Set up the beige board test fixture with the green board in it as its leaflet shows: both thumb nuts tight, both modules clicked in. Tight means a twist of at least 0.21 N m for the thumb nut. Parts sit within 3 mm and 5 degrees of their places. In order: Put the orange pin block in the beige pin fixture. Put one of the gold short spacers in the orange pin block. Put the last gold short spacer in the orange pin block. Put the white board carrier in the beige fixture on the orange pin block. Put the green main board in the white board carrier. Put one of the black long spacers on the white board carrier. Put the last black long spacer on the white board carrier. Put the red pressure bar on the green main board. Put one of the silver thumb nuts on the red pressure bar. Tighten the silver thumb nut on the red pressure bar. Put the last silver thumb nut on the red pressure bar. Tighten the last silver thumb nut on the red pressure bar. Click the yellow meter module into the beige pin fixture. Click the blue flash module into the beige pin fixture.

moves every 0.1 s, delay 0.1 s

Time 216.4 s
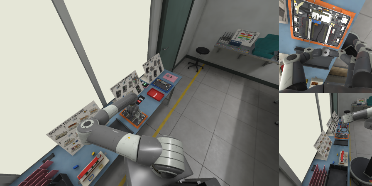C549 R481732377500600498589499455019t500478656i530595676m500520659r470595676e436630300

R466491463499499499500
R467491463500499499500
R467490463
R466490463e500492450
R466490463500500499500
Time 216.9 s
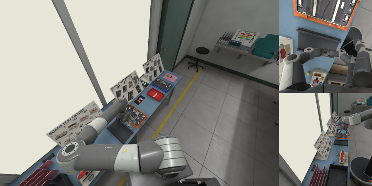C549 R462726356501600499590499456019t500478656i530595676m500520659r470595676e432625271

R468491463500501499500
R470492467500502500500
R474493472
R480494478500501500500e508498473
R487496485
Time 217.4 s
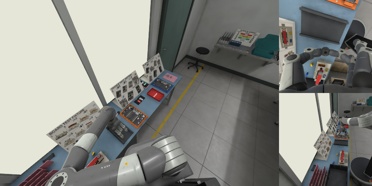C549 R446722337501600500589499454019t500478656i530595676m500520659r470595676e435621246

R493498492
hold
hold
hold
Rt500513494m500477487 B499500502
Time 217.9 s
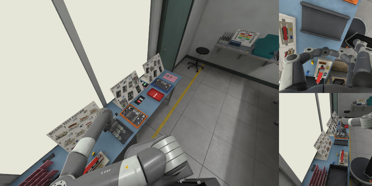C549 R443721334502600500588498453019t500478656i530595676m500520659r470595676e437621241

B494500511
B485500528
R500499497 B477499544
B472499553
R500499498 B473499550
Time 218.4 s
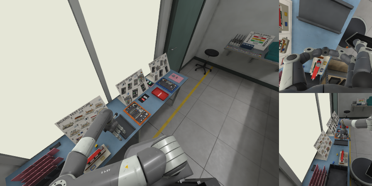C549 R443721334502600499588498453019t500478657i530595676m500520659r470595676e436621245

B479499539
B488500522
hold
R501501503
hold
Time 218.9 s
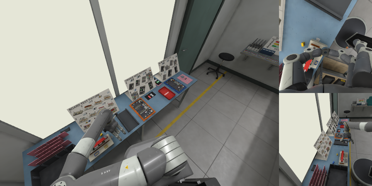C549 R443721334502600500589499453019t500478657i530595676m500520659r470595676e437621240

hold
hold
hold
R499500500
R493499495500499500500
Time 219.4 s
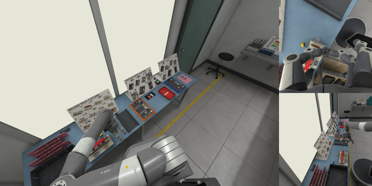C549 R443721334502600500588499453019t500478657i530595676m500520659r470595676e437621241

R485500490500498500500
R477503485500497500500
R471506481500495501500
R466506478501493501500e509508480
R462506475501492500500e510509479
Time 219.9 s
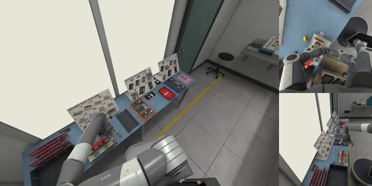C549 R432723327501600500591499459019t500478657i530595676m500520659r470595676e439621235

R461506474500492500500e509506483
R461507475500493500500e505495490
R462507476500494500500e502486496
R461506475500495500500e499480500
R461505474500495500500
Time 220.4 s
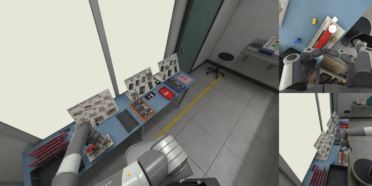C549 R410727313502600501596498472019t500478657i530595676m500520659r470595676e443621227

R461505475499494501500
R467508479499495501500
R473510483499496501500
R483512489
R491512495500498501500
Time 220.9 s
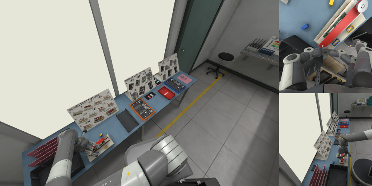C549 R392732301502600500598498481019t500478657i530595676m500520659r470595676e442621228

R497507499
R500502500
hold
hold
hold
hold
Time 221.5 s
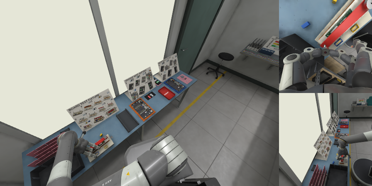C549 R390735300501600500598499482019t500478657i530595676m500520659r470595676e442623228

hold
R500501500
hold
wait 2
R501505500
R500510500e500510501
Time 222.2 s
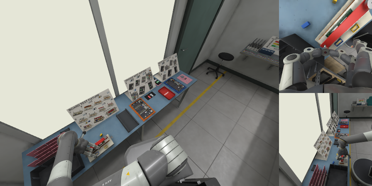C549 R390735300501600500598499482019t500478657i530595676m500520659r470595676e442623228

R500508500
R500502500
hold
hold
hold
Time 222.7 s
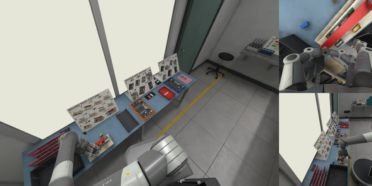C549 R390738300501600500598499482019t500478657i530595676m500520659r470595676e442626228

R500500500
R500502500
R499504500
R499504500
R500504500
R501504500
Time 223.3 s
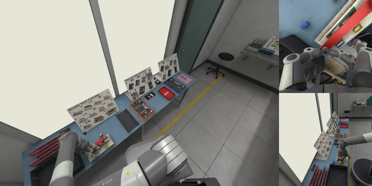C549 R390739300501600500598499482019t500478657i530595676m500520659r470595676e442627229

R501506500m500476487
R500500500t500514493m500475486
R501498500t500515493m500474486
hold
hold
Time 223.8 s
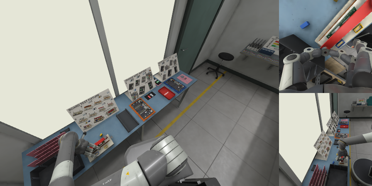C549 R390739300501600500598499482019t500478656i530595676m500520658r470595676e442626229

R500500500
hold
hold
R501496500
R501491499m500475486
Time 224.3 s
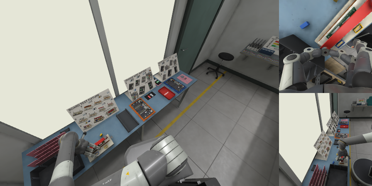C549 R390739300501600500598499482019t500478657i530595676m500520659r470595676e442627229

R500491499
R500496500500500499500
hold
Rt500514493m500476486
hold
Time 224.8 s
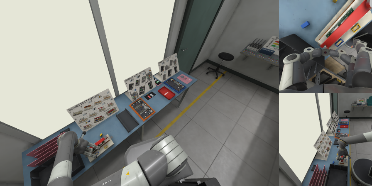C549 R390736300502600500598498482019t500478657i530595676m500520659r470595676e442624229

hold
R501502500
R501504500
R500503500
hold
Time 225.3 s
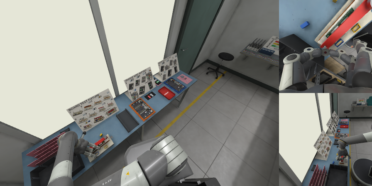C549 R390737300502600500598498482019t500478657i530595676m500520659r470595676e442625229

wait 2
R501501500
R501503500
R501504500
R500504500
R500504500
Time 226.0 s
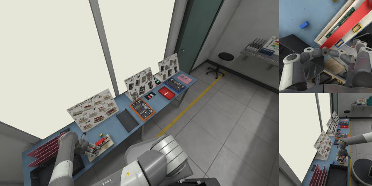C549 R390739300502600500598498482019t500478657i530595676m500520659r470595676e442626229

R500504500
R500504500
R500503500
R500503500
hold
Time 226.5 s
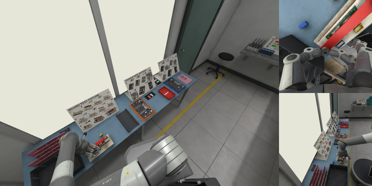C549 R390741300502600500598498482019t500478657i530595676m500520659r470595676e442627230

R501501501
hold
hold
R500500500
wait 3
Rt500512494m500479488
Rt500505498m500490496
R501501501t500499500m500499500
Rt500498500m500501500
Rt500497500m500502500
Rt500496500m500503500
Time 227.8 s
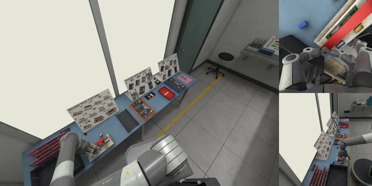C549 R390741300502600500598498482023t500475657i530595676m500522659r470595676e442628230

Rt500494501i500512494m500506500r500512494
Rt500494501i500517491m500506501r500517491
Rt500497501i500517490r500520487
Ri500516489r500515489
Rt500499500i500513490r500513490
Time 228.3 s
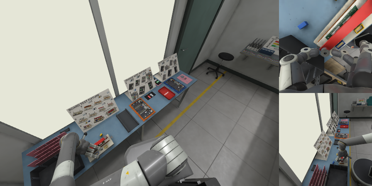C549 R390742300502600500598498482036t500469658i530612667m500528660r470613666e442628230

R500499500t500497500i500509492m500503500
Ri500505496r500505496
hold
Ri500501499
R500496500r500501499
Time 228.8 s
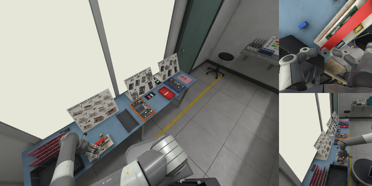C549 R390741300502600500598498482041t500467657i530625657m500531660r470624658e442628230

R500491500
R500489500
R500491500
R500495501
hold
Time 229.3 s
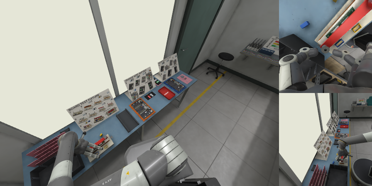C549 R390737300502600500598498482042t500466657i530624657m500531660r470625657e442625229

hold
hold
Rt500499502i500500501m500502502r500499501
Rt500489511i500493506m500512510r500493506
Rt500469520i500481514m500532518r500481514
Rt500456518i500471518m500547516r500472518
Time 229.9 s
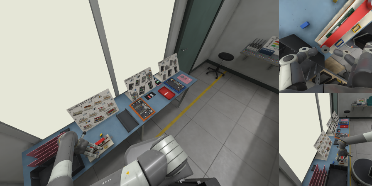C549 R390737300502600500598498482056t500460665i530619662m500539667r470620660e442624229

Rt500457508i500478512m500539508r500474515
Rt500470499
Rt500483497i500494502m500512498
Rr500497501
Rt500497499
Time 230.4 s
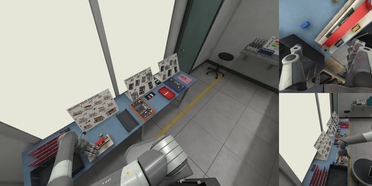C549 R390737300502600500598498482153t500409677i530591678m500588679r470592678e442625229

Rt500506500i500493500m500494500r500493500
Rt500512500i500488500m500488500r500488500
Ri500489499m500489499r500489499
Rt500509499i500490499m500490499r500490499
Rt500507499i500489500m500489500r500489500
Rt500506499i500488500m500488500r500488500
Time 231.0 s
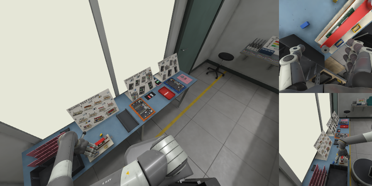C549 R390737300502600500598498482133t500420677i530576678m500576678r470576678e442624229

Rt500507499i500488500m500488500r500488500
Rt500507500i500488500m500488500r500488500
Rt500508500i500488500m500488500r500488500
Rt500509500i500488500m500488500r500488500
Rt500510500i500488500m500488500r500488500
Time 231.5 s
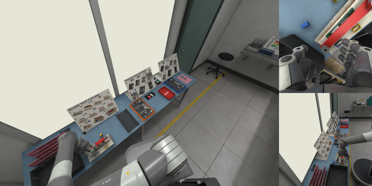C549 R390737300502600500598498482105t500430676i530558678m500557678r470558678e442624229

Rt500511500i500488500m500488500r500488500
Rt500511500i500488500m500488500r500488500
Rt500511500i500488500m500488500r500488500
Rt500511500i500488500m500488500r500488500
Rt500511500i500495500m500495500r500495500
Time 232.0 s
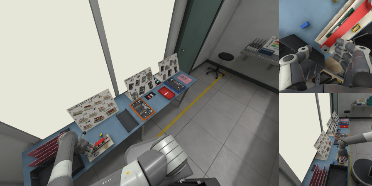C549 R390737300502600500598498482072t500444676i530539678m500539678r470539678e442624229

Rt500512500i500495500m500495500r500495500
Rt500512500i500497500m500497500r500496500
Rt500512500i500497500
Rt500501500r500499500
Rt500504498i500496499m500497499r500497499
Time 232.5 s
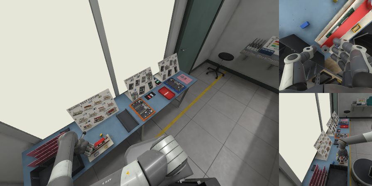C549 R390737300502600500598498482047t500461676i530531678m500531678r470530678e442624229

Rt500505500i500499500m500499500r500499500
Rt500506499i500498500m500498500r500498500
Rt500509498i500497499m500496499r500496499
R500499500500498501500t500500501i500501500m500501500r500501500
R500498499500493501500t500500501
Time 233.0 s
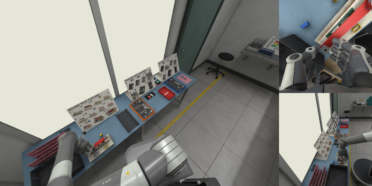C549 R390737300502600500598498483035t500469675i530527677m500527677r470527677e442624229

R501498499500482501500e498486503
R501499499500466501500e492463517
R501500500500455500500e488445534
R499499501500450500500e491451536
R498498500500448500500
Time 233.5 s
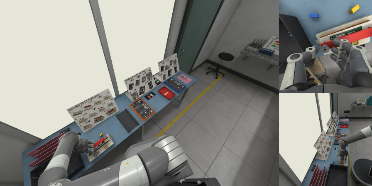C549 R390737300501600500592500540039t500468676i530530678m500530678r470530678e439609237

R500498499500447500500
R501499499499448500500
R501500501499448500500e498486518
R500500501500448500500
R500499500500448500500
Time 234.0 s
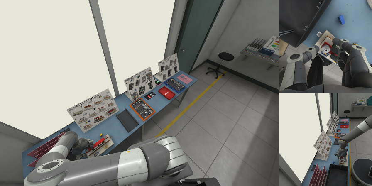C549 R390737300500600500513500599039t500468676i530530678m500530678r470530678e437597249

R500499500500448500500
R501500501500448500500
R501500500499448500500
R500499499499449500500e501490522
R500499500500449500500
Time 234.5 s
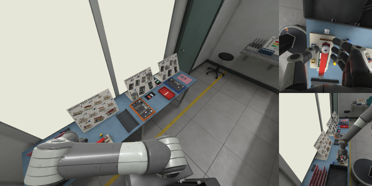C549 R390737300500600500422500563039t500468676i530530678m500530678r470530678e437589263

R500500500500448500500
R501500501500448500500
R500499501500448500500
R500499500500455500500e502496517
R500500499500475500500
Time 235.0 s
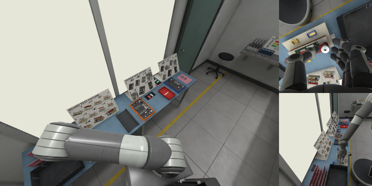C549 R390737300500600500405500468039t500468676i530530678m500530678r470530678e438585275

hold
hold
Rt500506500i500495500m500495500r500495500
Rt500512500i500489500m500489500r500489500
Rt500512500i500489500m500489500r500489500
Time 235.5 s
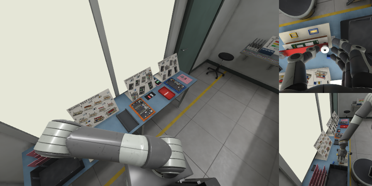C549 R390737299500600500410500456034t500470676i530527678m500527678r470527678e438584277

Rt500511500i500489500m500489500r500489500
R500500500t500501499i500502500m500502500r500503500
Rt500505496i500503499m500500498r500503499
Rt500510494i500501498m500496497r500501498
hold
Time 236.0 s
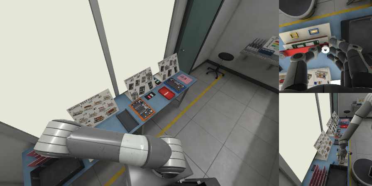C549 R390737300500600500410500456024t500476676i530520677m500522678r470521677e438584277

Rt500511496i500496499m500494498r500496499
Rt500510497m500493498
R498499499500506500500
R499499499500525500500
R499499499500543500500t500510497
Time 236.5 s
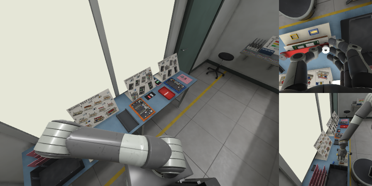C549 R390737300500600500407500464022t500477675i530516676m500522677r470517676e438584277

R499499499500550500500m500492498
R498499499500550500500e498507475
R499499500500550500500t500510497r500499500
R499499500500550500500i500499500m500491498
R499499500500550500500
